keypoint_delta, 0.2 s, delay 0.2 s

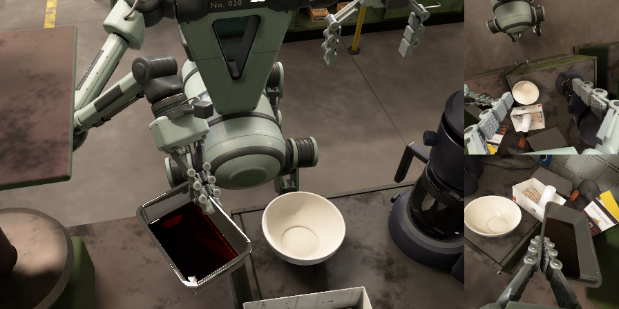R -40 649 490, 37 64 -67, -81 -12 -57, 2. L 218 466 643, 0 100 0, 98 0 19, 116. Camera 784, 0 73 68, 100 0 0

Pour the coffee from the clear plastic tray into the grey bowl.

R500499505514502514524502515 L500500500
